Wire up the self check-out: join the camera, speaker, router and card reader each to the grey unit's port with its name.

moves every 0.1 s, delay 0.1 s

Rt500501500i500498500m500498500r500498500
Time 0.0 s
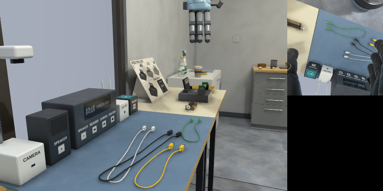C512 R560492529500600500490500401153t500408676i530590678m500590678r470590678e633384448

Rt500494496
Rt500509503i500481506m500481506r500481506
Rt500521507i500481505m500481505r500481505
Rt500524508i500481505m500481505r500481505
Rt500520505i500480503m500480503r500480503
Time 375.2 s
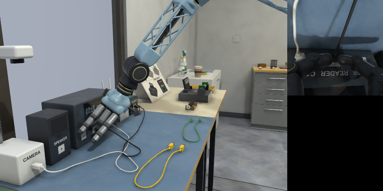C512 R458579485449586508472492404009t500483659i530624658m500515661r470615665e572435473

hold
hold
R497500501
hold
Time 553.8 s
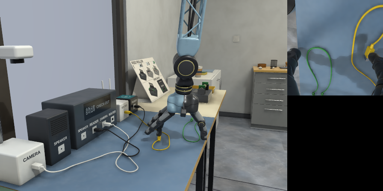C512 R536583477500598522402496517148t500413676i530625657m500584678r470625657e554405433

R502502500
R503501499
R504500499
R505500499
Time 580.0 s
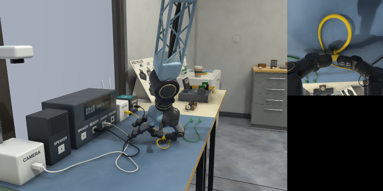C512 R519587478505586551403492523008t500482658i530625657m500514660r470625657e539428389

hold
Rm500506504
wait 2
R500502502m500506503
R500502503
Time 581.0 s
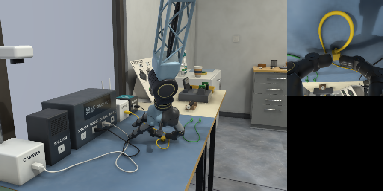C512 R519587479506586551403493523014t500482657i530625657m500519661r470625657e539428390

R499502497m500499500
R498500497m500495498
Rm500495497
R499500499
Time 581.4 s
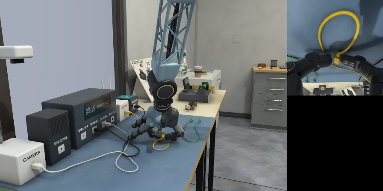C512 R519587478506586551403493523014t500482657i530625657m500519662r470625657e539429389

Rm500498499
hold
hold
hold
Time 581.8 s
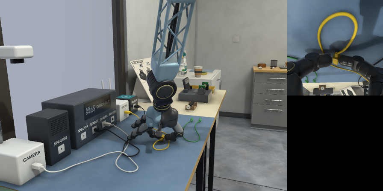C512 R519587478506586551403493523011t500482658i530625657m500516660r470625657e539429389

hold
R500499502499499501500
R499499503499498502500
R499499505499498504500
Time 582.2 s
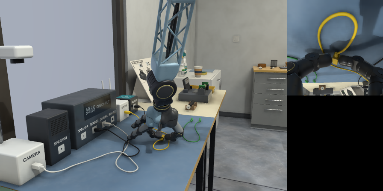C512 R519587479505586550403492523011t500482658i530625657m500516660r470625657e539428390

R498499505499498504500
R498499505499498504500
R499499504499498503500
R500500503499499502500
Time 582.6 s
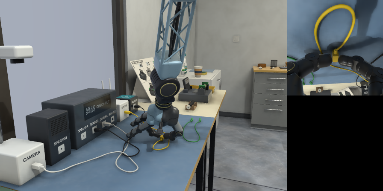C512 R518587480499587549403488520011t500482658i530625657m500516660r470625657e539427391

R499499501
hold
hold
hold
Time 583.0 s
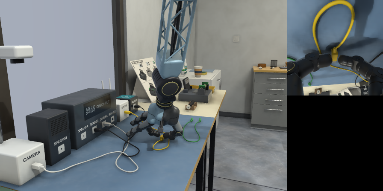C512 R518587481498587549403487520011t500482658i530625657m500516660r470625657e539427392

Rt500503500m500496500
Rt500504500m500495500
Rt500504500m500495500
Rt500501500m500498500
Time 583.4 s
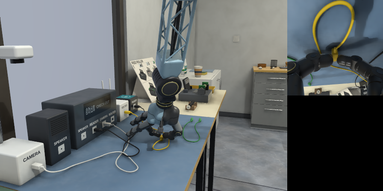C512 R518587481498587549403487520006t500484658i530625657m500513660r470625657e539427392

Rt500501499i500499501m500496498r500498501
Rt500503497i500493506m500493495r500494505
Rt500504497m500491495r500493506
Ri500492506r500492506
Rt500506497i500492506r500492506
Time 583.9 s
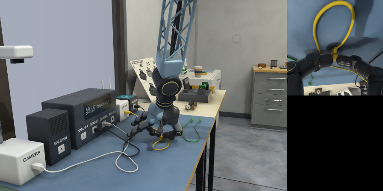C512 R518587481498587549403487520005t500484658i530619662m500512660r470619662e539426392

Rt500504498i500492506m500494497r500492506
Rt500503498i500492505m500496498r500492505
Ri500492505r500492505
Ri500493504r500492505
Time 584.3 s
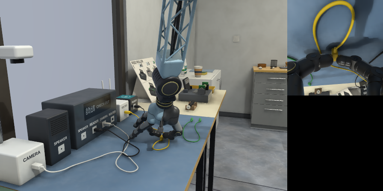C512 R518587481498587549403487520005t500484658i530609669m500512660r470609669e539426392

Rt500503499i500494504r500494504
R500498500
R500495500
R500493500
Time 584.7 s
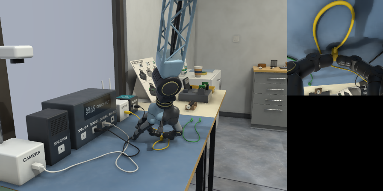C512 R518587481498587548403487520005t500484658i530603673m500512660r470603673e539426392

R501493500
R501494500
R501494500
R500496500
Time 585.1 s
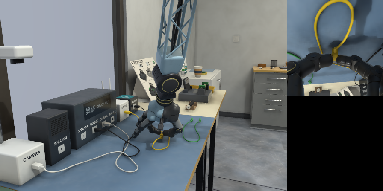C512 R518584481498587549403487520005t500484658i530602673m500512660r470602673e541423392

hold
hold
Ri500505497r500505497
Ri500506496r500506496
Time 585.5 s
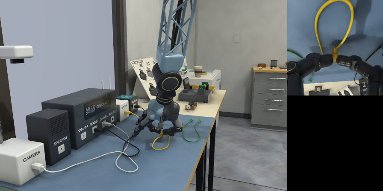C512 R518583481498587549403487520005t500484658i530603673m500512660r470602673e541423392

Ri500506496r500506496
Ri500506496r500506496
Ri500506496r500506496
Ri500506496r500506496
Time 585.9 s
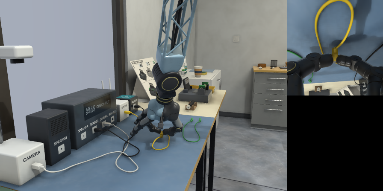C512 R518583481498587549403487520005t500484658i530610668m500512660r470610668e541423392

Ri500506496r500506496
Ri500506496r500506496
hold
hold
R499499499500497500500
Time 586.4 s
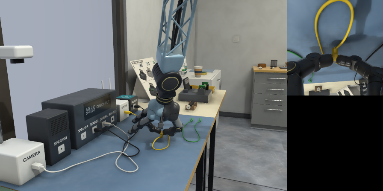C512 R518583481498587549403487520005t500484658i530618663m500512660r470618663e541423392

R497498498500494500500
R494496496500489500500
R492496495500485500500
R491496493500483500500
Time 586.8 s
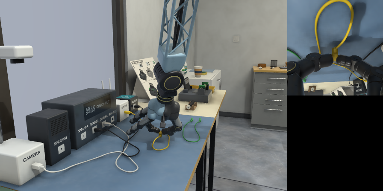C512 R516582480493587548401487509005t500484658i530618663m500512660r470618663e541422391

R492496492500482500500
R492495492500481500500e501501486
R493495492500481501500
R493496491500481501500
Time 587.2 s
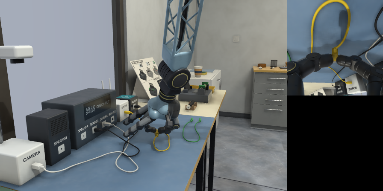C512 R512580476479587544403487480005t500484658i530618663m500512660r470618663e542422385

R493496491500481501500
R494496492500481500500
R495497491500481500500
R496497491500481500500
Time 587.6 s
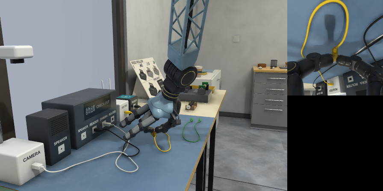C512 R509578472468587537412487455005t500484658i530618663m500512660r470618663e542423381

R498497490500481500500
R498497490500481500500
R499498489500481500500
R500498489500481500500
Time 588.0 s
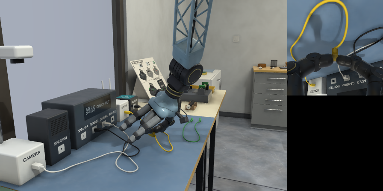C512 R508578468461587528425487435005t500484658i530618663m500512660r470618663e542424379

R499498489499481501500
R499498488499481501500
R499498488500481500500
R499497487500481500500
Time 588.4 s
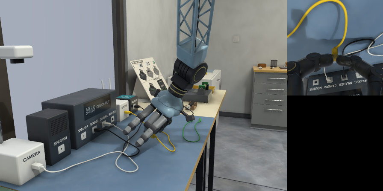C512 R507577463454587515448487416005t500484658i530618663m500512660r470618663e541426379

R499498486499481500500
R499499487499481500500
R499499487500481500500
R499498487500481500500
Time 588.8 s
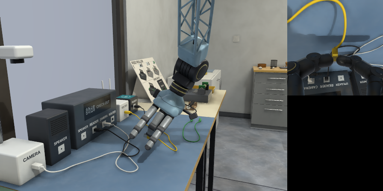C512 R507576457451587504469487406005t500484658i530618663m500512660r470618663e541427380

R500499487499481500500
R499499489499481500500e497506505
R499500489499481500500
R499500488500481500500
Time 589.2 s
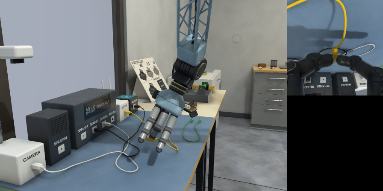C512 R507576451453587489498487401005t500484658i530618663m500512660r470618663e540429382

R501500489500481500500
R503501490499481500500
R504501490499481500500
R504502489499481500500
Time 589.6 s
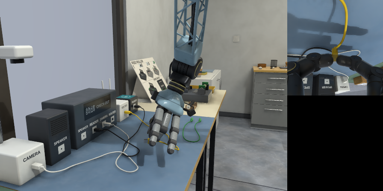C512 R508576447457587477524487404005t500484658i530618663m500512660r470618663e539431384

R505502489500480500500e497508501
R507502489500480500500
R508502489499481500500
R508503489499481500500
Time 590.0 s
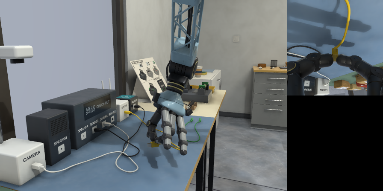C512 R510577442465587466550487414005t500484658i530618663m500512660r470618663e538433384

R508504489499481500500
R508503490500482500500e497509497
R508502492500484500500
R507502493500487499500
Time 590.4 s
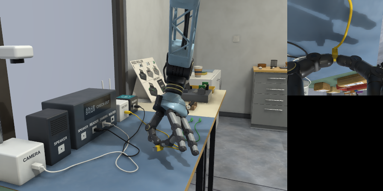C512 R514578438474587459570487429005t500484658i530618663m500512660r470618663e536437384

R505502495500491499500
R502501497500495500500
hold
hold
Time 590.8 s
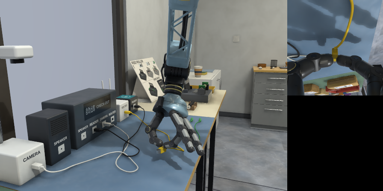C512 R515578436478587457576487436005t500484658i530618663m500512660r470618663e536437383

hold
R501501499500498500500
R503502498500494500500
R504503496500490500500
R505504495500488500500
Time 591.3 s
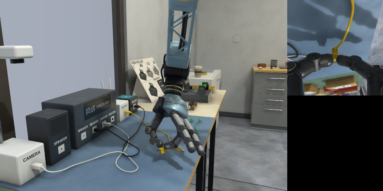C512 R516579436480587456578487439005t500484658i530618663m500512660r470618663e536438383

R506505494500486500500
R507505493500484500500
R507505493500483499500e498511494
R507505493500483499500
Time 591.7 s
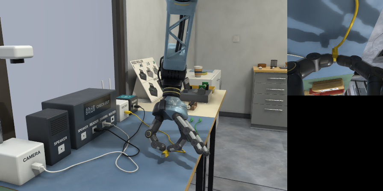C512 R519581433490587452590487457005t500484658i530618663m500512660r470618663e535442382

R507506493499484500500
R506505493499484500500
R507505493500484500500
R506504493500486500500
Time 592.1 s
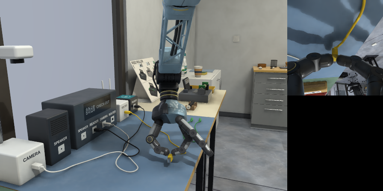C512 R522583430502587451597486479005t500484658i530618663m500512660r470618663e535445380

R505504495500489500500
R503503497500492499500
Re500505494
hold
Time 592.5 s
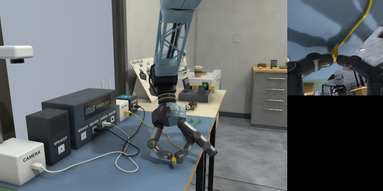C512 R524585428509587452599486494005t500484658i530618663m500512660r470618663e535447377

hold
R499499497
R498500493
R496500489
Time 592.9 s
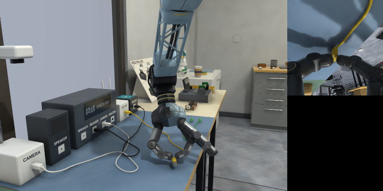C512 R523584428509587452599486494005t500484658i530618663m500512660r470618663e535447376

R495501487
R495501487
R496501488
R497502491500500501500
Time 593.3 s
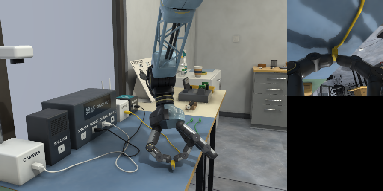C512 R522585423509587452599486494005t500484658i530618663m500512660r470618663e536446374

R499502494
R500503496
R500503497
R500503498
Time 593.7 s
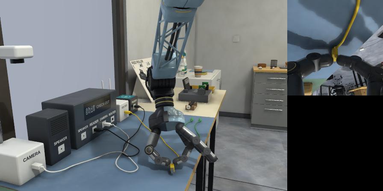C512 R521586420509587452599487494005t500484658i530618663m500512660r470618663e536446372

hold
hold
R500501500t500502499i500503497m500497498r500504496
R499502500t500501500i500501499m500499500r500501499
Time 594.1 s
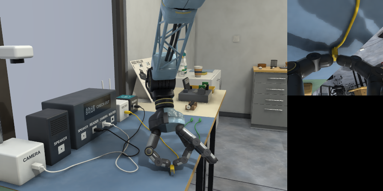C512 R521586420509587452599487494005t500484658i530618663m500512660r470618663e536446372

R498502501t500499500i500500501m500501500r500499501
R498502501r500498502
Rt500498500m500501500
R499501500t500498500m500501500
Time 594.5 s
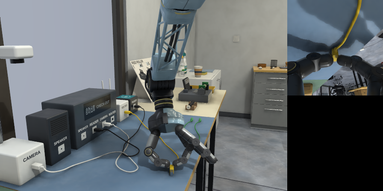C512 R521587420509587452599487494007t500484658i530618663m500514660r470618663e536447372

Rt500496500i500501499m500503500
Rt500497500m500504500
Rm500503500
Ri500505496r500503497
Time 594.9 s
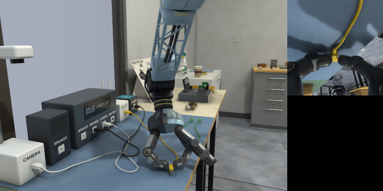C512 R520587420509587452599487494012t500481658i530616665m500516660r470618663e536447372

Ri500508493r500505496
R499500500500498500500i500508493r500506495
R497500501499494500500i500505496
R495499501498493500500i500505496r500502498
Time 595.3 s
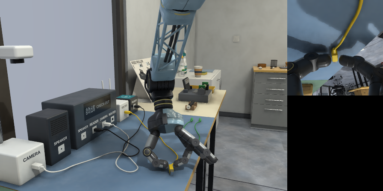C512 R520587420509587452599487495014t500480658i530620661m500518660r470623659e536447372

R495499501i500504496
R494498500i500502498
R495498500i500502498
R495498500i500504496e500502497
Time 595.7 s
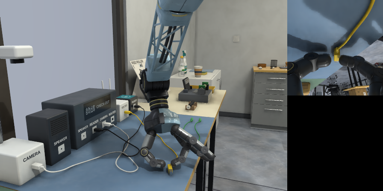C512 R518587420512586451599487501014t500480658i530622659m500518660r470624657e536448373

R496500500
R496501500
R496501501
R496501501
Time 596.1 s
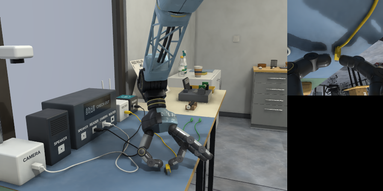C512 R516587420512586451599487501015t500480658i530622659m500518660r470624657e535449373

R496501501
R497501501
hold
hold
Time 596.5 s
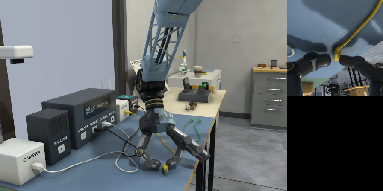C512 R515587420512586451599487501015t500480658i530622659m500518660r470624657e535449374

hold
R503501500500502500500
R505502500500504500500
R505501500500504500500
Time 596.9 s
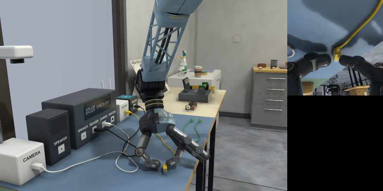C512 R515587420511586451599486499015t500480658i530622659m500518660r470624657e535449374

hold
hold
hold
Rt500504500i500503498m500497500
Rt500505500m500495500
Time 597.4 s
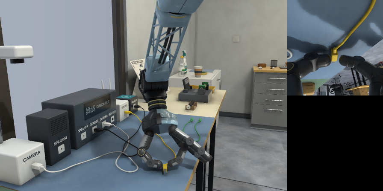C512 R516587420510586451599487496014t500480658i530622659m500518660r470624657e535449374

hold
Rt500504500m500495500
Rt500500499m500499499
Rt500501498i500495505m500496497r500495505
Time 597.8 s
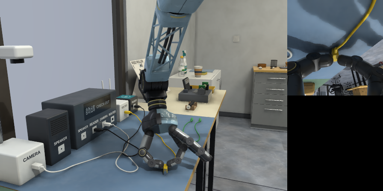C512 R516587420510586451599487497007t500484658i530624657m500514660r470624657e535449374

Ri500493506r500493506
Rt500503498i500493506m500496498r500493506
Ri500492506r500492506
Ri500492506r500492506
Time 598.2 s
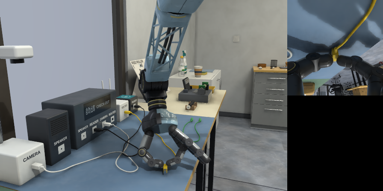C512 R516587420510586451599487497006t500484657i530617663m500513659r470617664e535449374

Ri500492506r500492506
R500500500500500499500i500492505r500492505
R499500500500500495500
R497501500500500490500i500496502
